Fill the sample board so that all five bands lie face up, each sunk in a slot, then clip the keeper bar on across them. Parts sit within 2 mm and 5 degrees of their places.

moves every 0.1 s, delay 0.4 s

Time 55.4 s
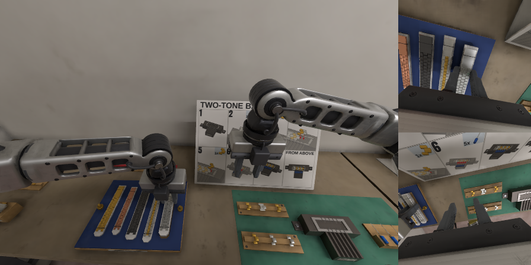C537 R532585312500600500600500498039e602544302 L477612307500600504600500498025e413543277

L501504500496500500500
hold
hold
hold
L500500500500500500514
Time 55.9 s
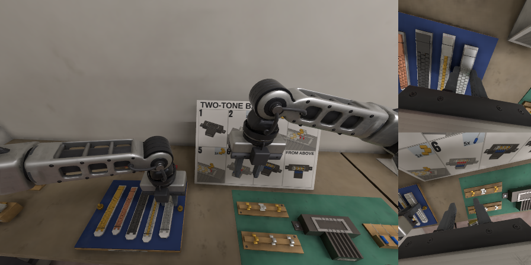C537 R532585312500600500600500498039e602544302 L478615307500600501600500499025e413544277

L500500500500500500512
hold
hold
L500494500
L499483500
L496471505500494500500
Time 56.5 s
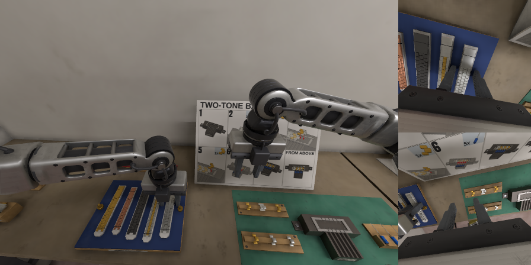C537 R532585312500600500600500498039e602544302 L478615307500600500600500498037e414544277

L489463512500485500500
L482466522500475500500
L475476530500466500500
L471486535499460500500
L469491536499459500500
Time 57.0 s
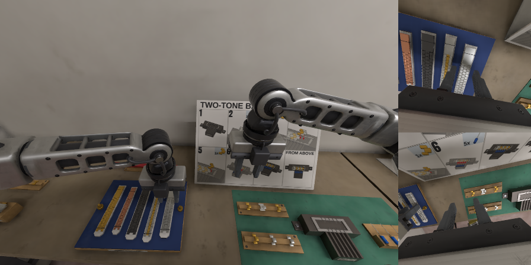C537 R532585312500600500600500498039e602544302 L476606309500600500600500505037e412539277

L469492537500459500500
L470492538501459500500
L470493537501459501500
L470494536500460501500
L474499530500466500500
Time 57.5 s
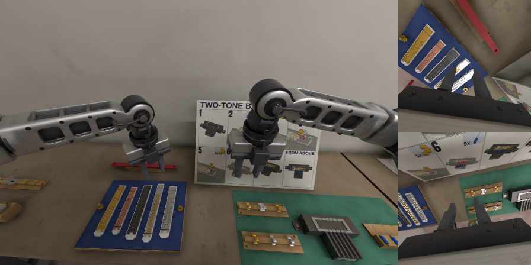C537 R532585312500600500600500498039e602544302 L462596325501600499575500566037e410535276

L482505522501475500500
L489507513501485501500
hold
L499501501
hold
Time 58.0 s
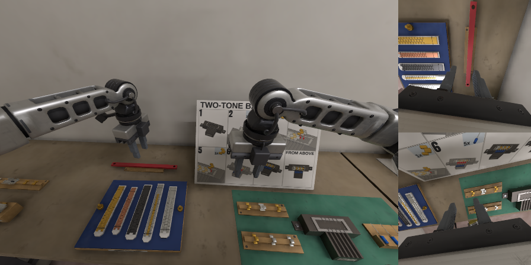C537 R532585312500600500600500498039e602544302 L447593343501600500514500599037e416536279

L500500500500500500500
hold
L501505500
L501514500
L500525499
L500533499
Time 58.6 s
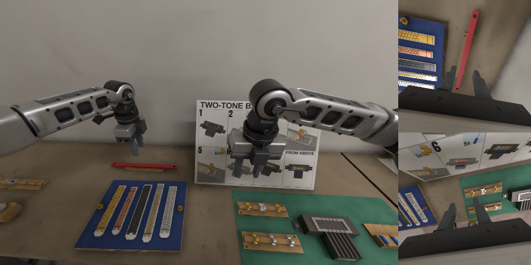C537 R532585312500600500600500498039e602544302 L445595346500600500505500600037e417536279

L500535499
L500530500
L500522500
L500516500
L500510500
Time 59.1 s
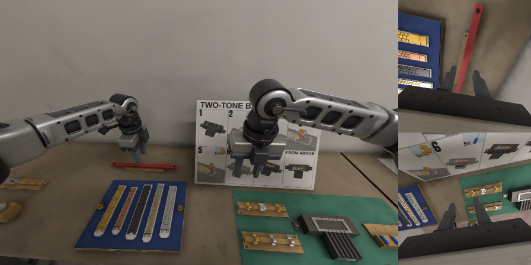C537 R532585312500600500600500498039e602544302 L445608345500600500506500600037e418543279

hold
hold
L500499500500500500463
hold
hold
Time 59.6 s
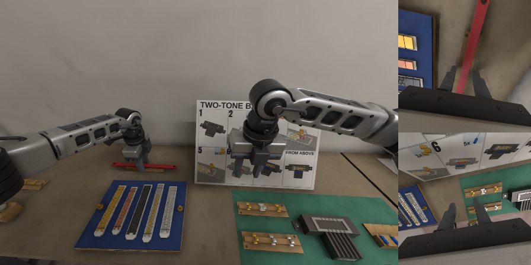C537 R532585312500600500600500498039e602544302 L445616345500600500506500600037e419547279

hold
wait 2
L500489498
L501479494
L504476481500499500500
L508481466e471484487
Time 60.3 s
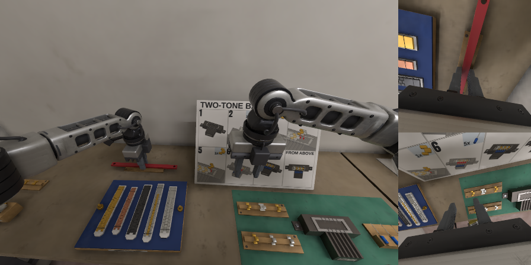C537 R532585312500600500600500498039e602544302 L445616345500600500506500600015e419547279

L510489457500499500500
L511496453499498499500
L511499451
L511500450499499500500
L513500453499498500500
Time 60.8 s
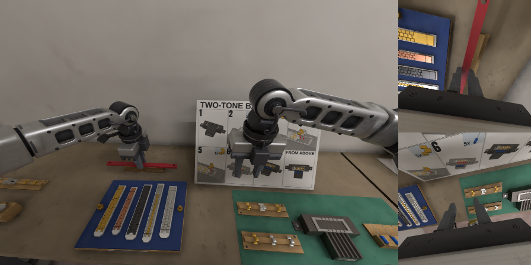C537 R532584312500600500600500498039e602544302 L447606335500600501505499600015e407539274

L513501458
L509505470
L505509482
L502508492
hold
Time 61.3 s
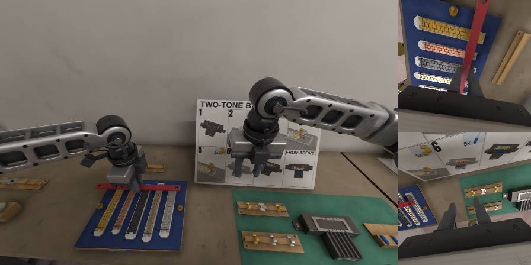C536 R532584312500600500600500498039e602544302 L454605310500600501501499600015e397538266

hold
hold
hold
L500502499
L500504498
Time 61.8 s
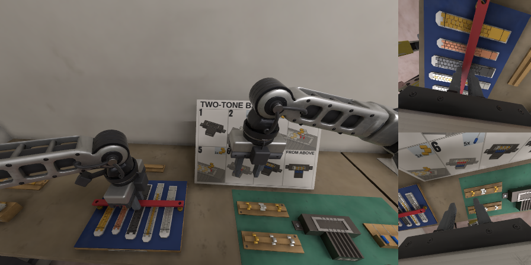C537 R532584312500600500600500498039e602544302 L456608303500600500501500600015e396539265

L500505499
L500505500
L499506500
L499507500
L500507500
L500506500
L500506499
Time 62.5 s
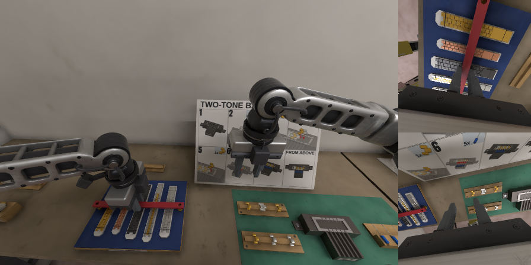C536 R532584312500600500600500498039e602544302 L455610303500600500501500600015e396541265

L500506499
L500507499
L500500500
hold
hold
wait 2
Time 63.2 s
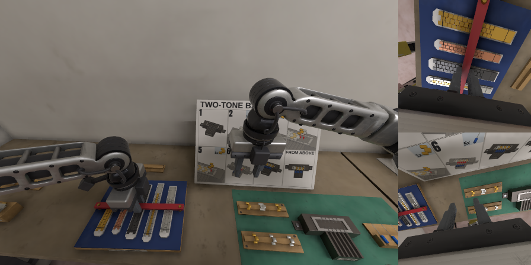C536 R532584312500600500600500498039e602544303 L455612303500600500501500600015e396542265

hold
L500499499
L500498499
hold
hold
L500500500
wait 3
L500500500500500500515
hold
hold
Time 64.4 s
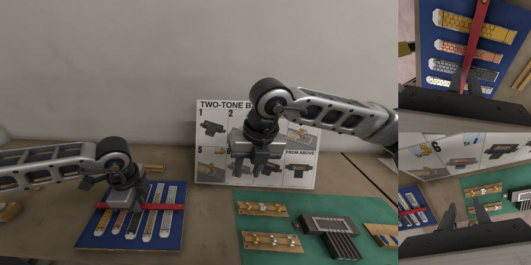C537 R532584312500600500600500498039e602544302 L455612303500600500501500600015e396542265

hold
L500494499
L500481498
L496467496
L487458492
L478457486
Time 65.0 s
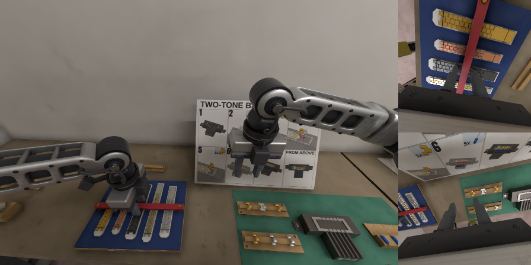C537 R532584312500600500600500498039e602544302 L455612303500600500502500600030e396541265

L469462480
L463469476
L461472474
L464475477
L472480482
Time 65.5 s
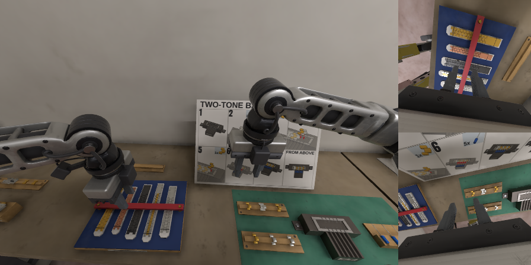C537 R532584312500600500600500498039e602544302 L449593298500600501501499600030e387532255

L481487489
L491495495
L498499499
L500500500
hold
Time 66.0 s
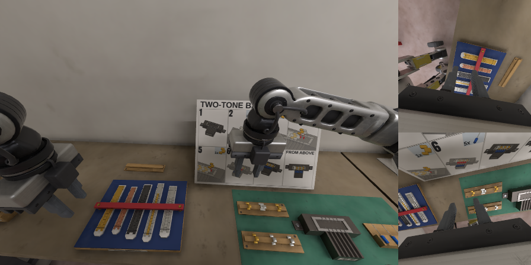C536 R532584312500600500600500498039e602544302 L431579286500600501501499600030e378528237

hold
hold
hold
hold
hold
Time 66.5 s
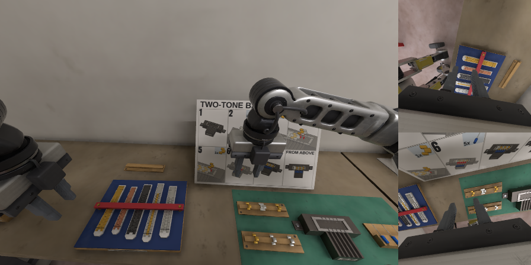C537 R532584312500600500600500498039e602544302 L430579286500600500501500600030e378528236

hold
hold
hold
hold
hold
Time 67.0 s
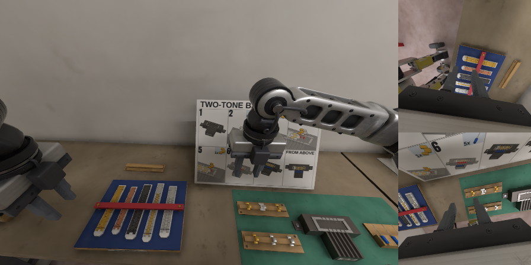C537 R532584312500600500600500498039e602544302 L430579286500600500501500600030e378528236

done
